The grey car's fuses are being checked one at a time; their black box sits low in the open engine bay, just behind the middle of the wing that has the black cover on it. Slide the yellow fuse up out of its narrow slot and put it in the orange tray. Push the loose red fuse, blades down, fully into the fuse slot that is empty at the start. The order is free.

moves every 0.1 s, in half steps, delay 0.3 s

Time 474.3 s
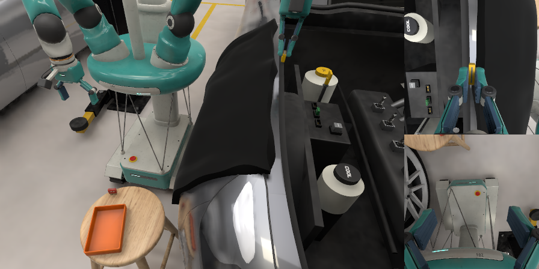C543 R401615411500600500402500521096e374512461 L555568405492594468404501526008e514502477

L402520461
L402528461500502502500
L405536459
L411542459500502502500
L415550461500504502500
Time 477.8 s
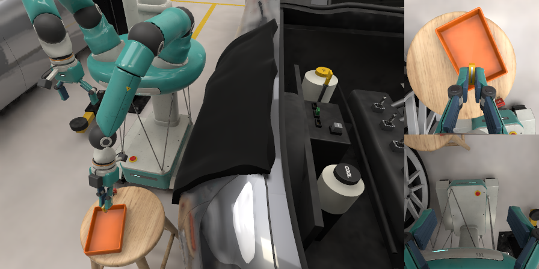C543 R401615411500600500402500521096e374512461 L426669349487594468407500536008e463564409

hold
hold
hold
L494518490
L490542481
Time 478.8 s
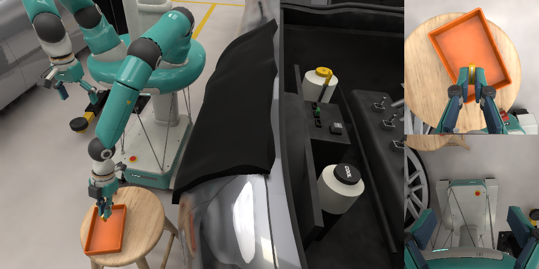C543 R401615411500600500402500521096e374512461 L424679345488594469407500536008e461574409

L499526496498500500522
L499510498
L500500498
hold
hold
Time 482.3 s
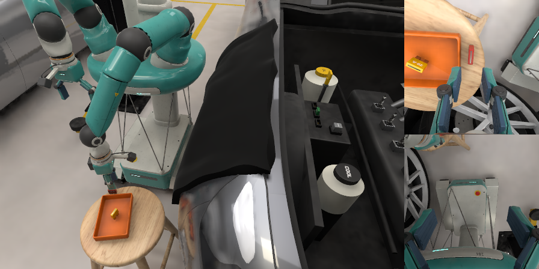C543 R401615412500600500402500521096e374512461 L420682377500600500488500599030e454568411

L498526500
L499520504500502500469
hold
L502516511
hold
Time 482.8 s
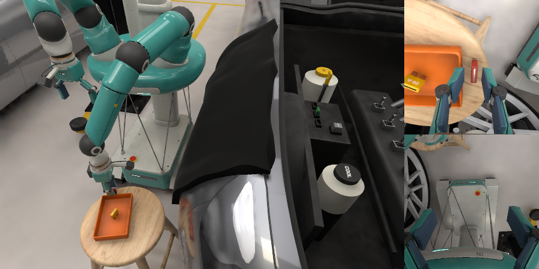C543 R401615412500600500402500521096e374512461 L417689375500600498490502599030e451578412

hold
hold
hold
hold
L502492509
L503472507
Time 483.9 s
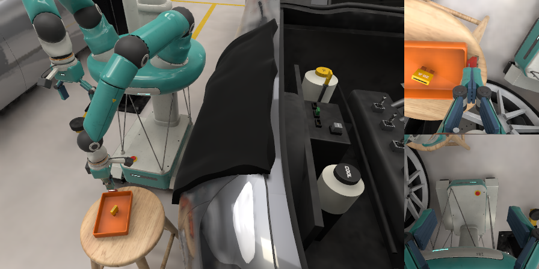C543 R401615411500600500402500521096e374512461 L417683376500600500491500600000e451573412

hold
L500496500500456500523
L500496500500412500540
L500496502500398500540
L500496502500398500540
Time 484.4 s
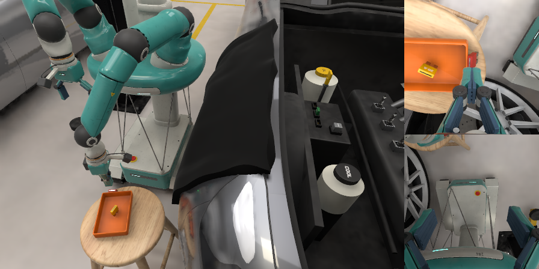C543 R401615411500600500402500521096e374512461 L417679376500600500486500599000e452569412

L500496500500398500531
L500496500500396500500
L501496502500396500500
L501498504500406500500
L503506515500442500500
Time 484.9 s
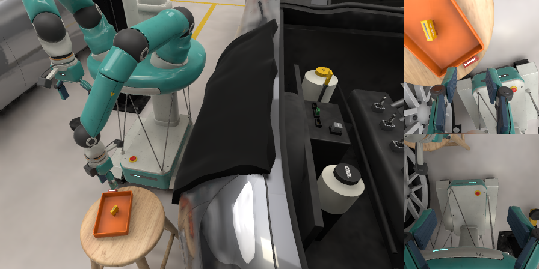C543 R401615411500600500402500521096e374512461 L417679376500600500410500544046e452569412

L502516527500480500500
L501510521
hold
hold
hold
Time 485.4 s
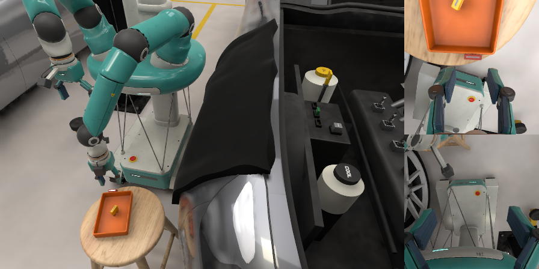C543 R401615411500600500402500521096e374512461 L418682380500600500401500490046e452569412

L498518500
L496538499
L499542498
L499532496
L499522494
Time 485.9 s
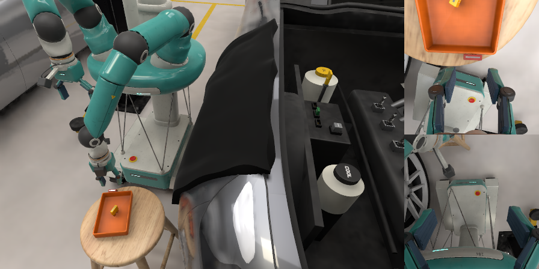C543 R401615412500600500402500521096e374512461 L417685380500600500401500490046e451570412

L499512494
L501504494
L501500496
hold
hold
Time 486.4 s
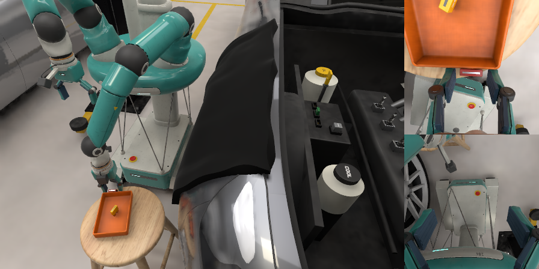C543 R401615411500600500402500521096e374512461 L417693379500600500400500490046e450580412

L500496500500500500460
L500496500500500500460
L500496500500500500460
hold
L500496502500500500460
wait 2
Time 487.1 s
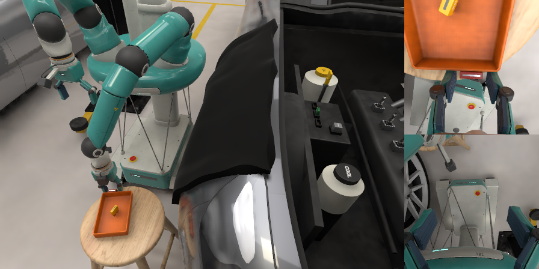C543 R401615411500600500402500521096e374512461 L417693378500600500400500490040e450581412

hold
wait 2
L510490502484500498500
L517484506470500497500
L514484511468500497500
L512492511470500497500
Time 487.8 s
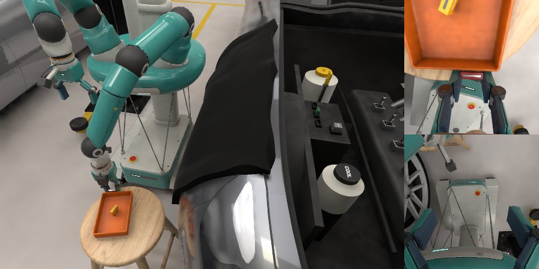C543 R401615411500600500402500521096e374512461 L417693378500600501400500490028e450581412

L512498509470500497500
L514500509468500497500
L510498509469500499500
hold
hold
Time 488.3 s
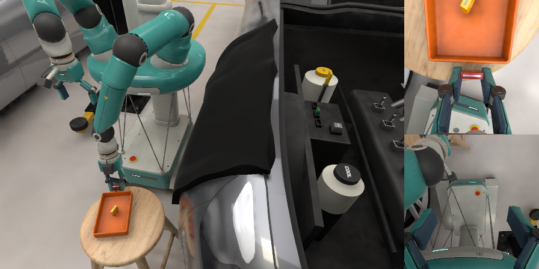C543 R401615411500600500402500521096e374512461 L421692381503596473400501490028e450572412

hold
L500496500
L500498500
L500504498
L500508498
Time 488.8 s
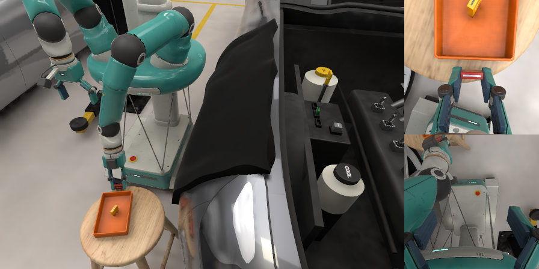C543 R401615411500600500402500521096e374512461 L422692382504592460400500490028e449573412

L500506500
L500502500498500500518
hold
L500496500
hold
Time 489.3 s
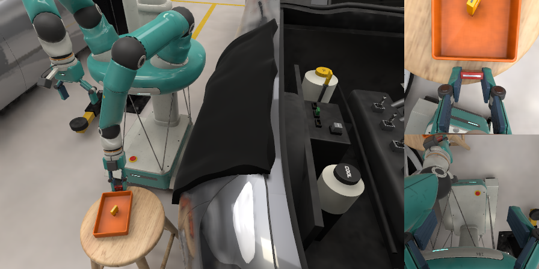C543 R401615411500600500402500521096e374512461 L422694381504592460400500490028e449575412

hold
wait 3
L502496492
L502494482
L503496478
L503498478
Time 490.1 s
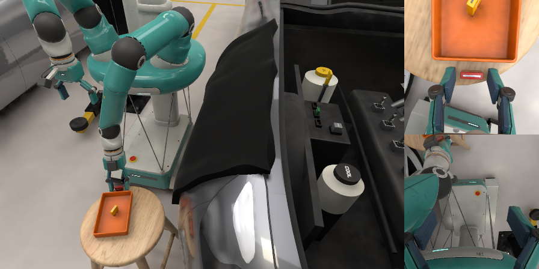C543 R401615411500600500402500521096e374512461 L422694381504591459400500490046e449575412

L503498480
L502496482
L501496488
L501494494502500500500
L501482504516498502500
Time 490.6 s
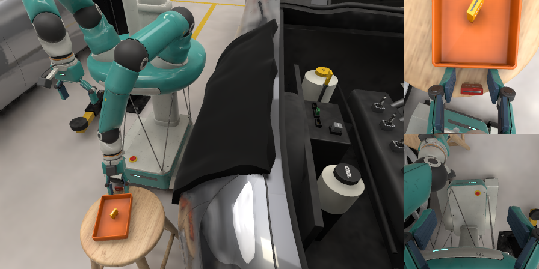C543 R401615411500600500402500521096e374512461 L423694376504591460400500490046e450576412

L501466513528500503500
L503450513534500504500
L509442512534500504500
L512444517534500504500
L512454526536504502492
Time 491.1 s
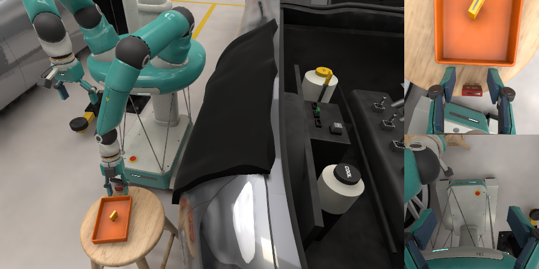C543 R401615411500600500402500521096e374512461 L424691375503595470401500490046e453573411

L508470520527536500500
L502486509510576500484
L500496502502596500500
L500498500500602500500
L500496500500604500500
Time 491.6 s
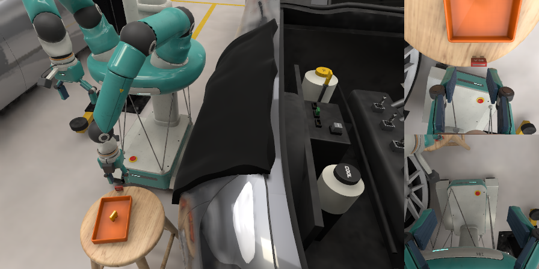C543 R401615412500600500402500521096e374512461 L426679380500600499400500501040e458564411

L500496500500602500500
L500496502500602500500
L501496502500600500500
L502496500500566500500
L500496500500526500500
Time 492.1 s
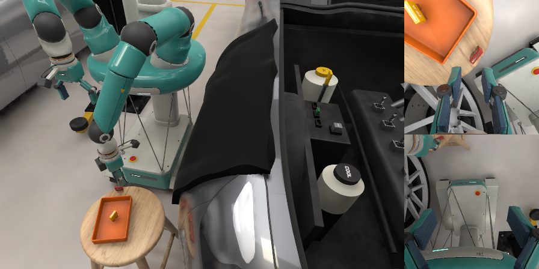C543 R401615411500600500402500521096e374512461 L426679380500600500443500583030e458564410

hold
hold
L494516501
L488536499
L488542499
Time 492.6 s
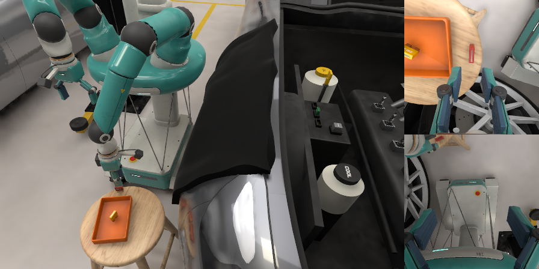C543 R401615411500600500402500521096e374512461 L426679380500600501490499600030e458564410

L492538500498500500500
L496530501
L500522500
L500510500
hold
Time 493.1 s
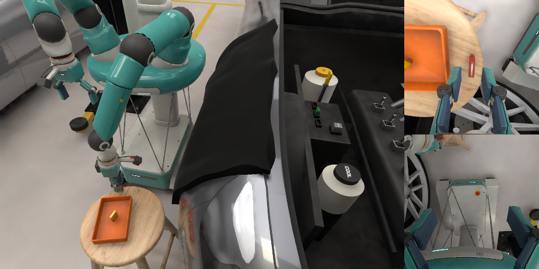C543 R401615411500600500402500521096e374512461 L424688380500600500490500600030e456572410

L500496500
L500496500500500500470
hold
hold
hold
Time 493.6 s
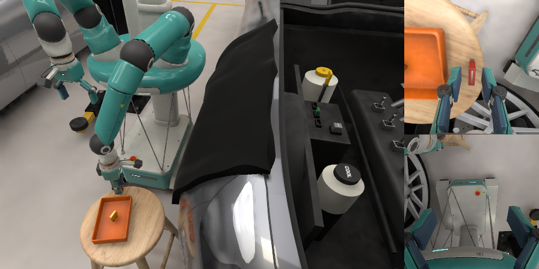C543 R401615412500600500402500521096e374512461 L423691379500600500490500600030e455576410

hold
hold
hold
hold
L501480502
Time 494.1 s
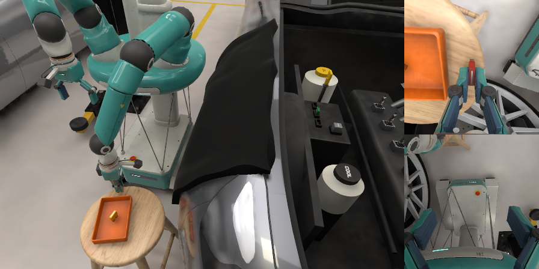C543 R401615411500600500402500521096e374512461 L423691379500600500490500600008e455576410

L501460502
L500442500
L500438500
L500460502
L500486502
hold
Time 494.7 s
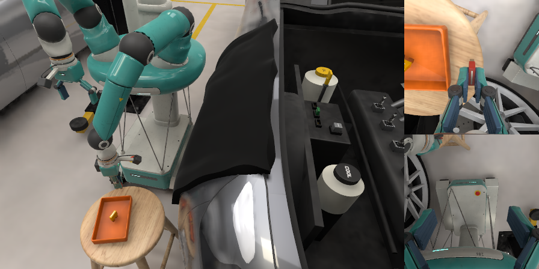C543 R401615412500600500402500521096e374512461 L424684379500600500490500600008e456569410

hold
L519462508
L535424516
L544406521
L548404524
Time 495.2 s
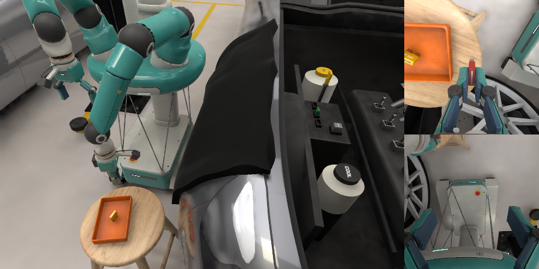C543 R401615411500600500402500521096e374512461 L423679379500600500490500600008e456565411

L552404523502494499500
L554404525502488499500
L556406525502484500500
L558408524500482500500
L564408525500482498500
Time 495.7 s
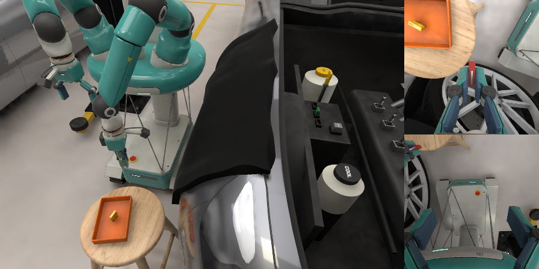C543 R401615411500600500402500521096e374512461 L435656385500600500488500599008e468541416

L568406526502482499500
L568410524502480500500
L568414526502480500500
L570416527502482499500
L571418529500482498500
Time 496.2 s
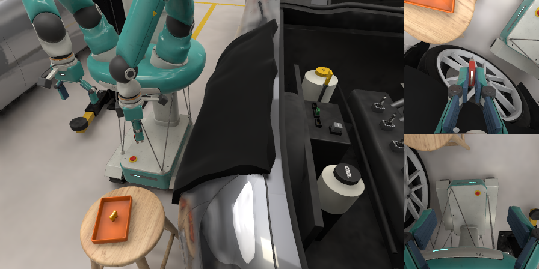C543 R401615411500600500402500521096e374512461 L452631392500600499472501596008e484520430

L573418529500482498500
L573418529502482499500
L575422532502482500500
L579426531500482500500
L581428531500482498500
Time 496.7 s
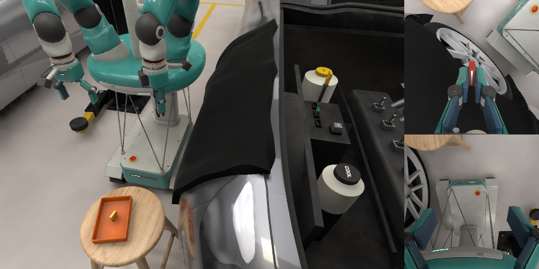C543 R401615412500600500402500521096e374512461 L471609399500600499456501590008e498507450

L581430531502482499500
L583434532502482499500
L584438534500480498500
L586440537500480498500
L589442539502482500500
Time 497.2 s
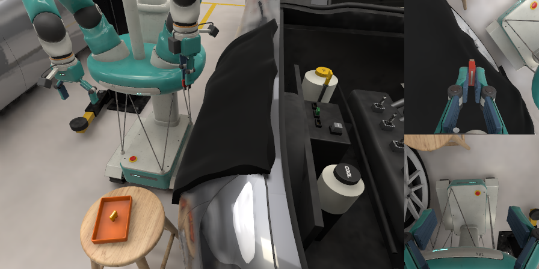C543 R401615412500600500402500521096e374512461 L493589408500600500441500581008e507501472

L592448538502482500500
L592452536500482498500
L596458537501482496500
L598464537500482498500
L602472536500482498500
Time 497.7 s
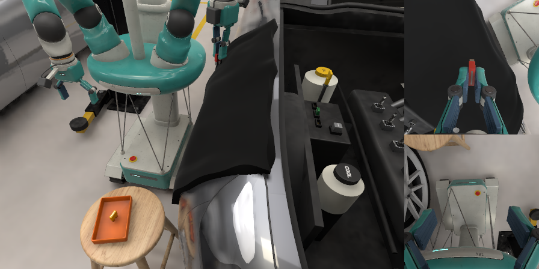C543 R401615412500600500402500521096e374512461 L517574418499600500427499569008e508499487

L606480539500482498500
L605488541502482499500
L605496541502482499500
L605508541500482498500
L605518543500482498500
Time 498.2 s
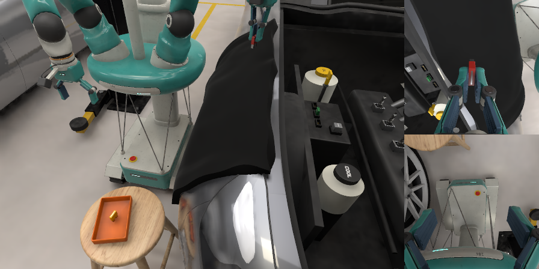C543 R401615412500600500402500521096e374512461 L544566428499600499417500555008e506498489

L603526543500482498500
L600536540500480498500
L596548539500480498500
L592558538502482499500
L586564535500482498500
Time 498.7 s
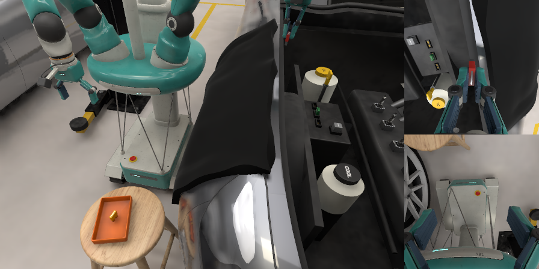C543 R401615412500600500402500521096e374512461 L572569440499600499408499540008e514502480

L579568529501482496500
L574572528
L571578529500496498500
L567584528
L564588525
